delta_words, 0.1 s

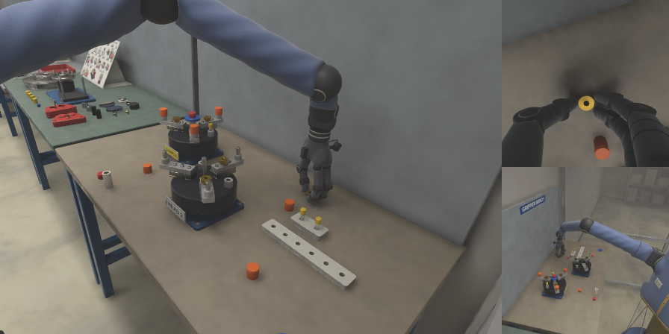R 209 518 806, 0 100 0, 38 0 -93, 27, tips 0 -25 176, 15 25 178, -15 25 178. Base. Camera 540, 2 48 88, 100 -5 0

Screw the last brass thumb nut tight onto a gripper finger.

R down 1 close 8t500505500i500496500m500496500 B500500500
